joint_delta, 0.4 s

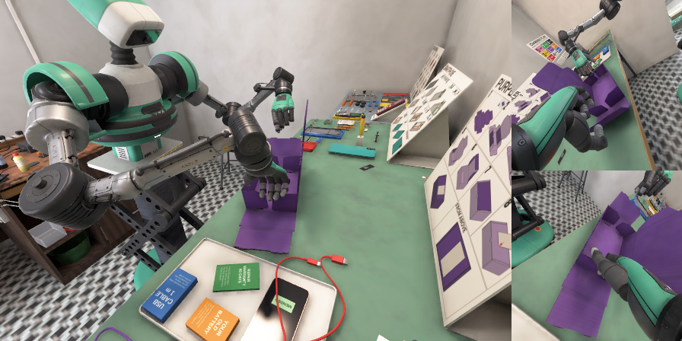R joints 66 40 -49 86 85 -90 -57, 530 -170 54, 5 -19 -98, -5 98 -19, 0, tips 64 95 80, 23 79 104, 5 84 111, -13 77 106, -32 68 91. L joints 36 37 -8 106 87 -92 -51, 479 180 107, 12 -21 -97, -12 97 -22, 24, tips 16 -22 105, 16 -78 108, 6 -43 74, -10 -40 66, -21 -39 59. Torso joints 230. Base. Camera 696 -569 395, -35 80 -49, 93 36 -8

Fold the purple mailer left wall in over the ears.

R501492480487481492499500t499501500i502504503m500501499r498503502l500500500 L473537569465545456443505t500506502i500500500m500500500r500500500l500500500 B500500500
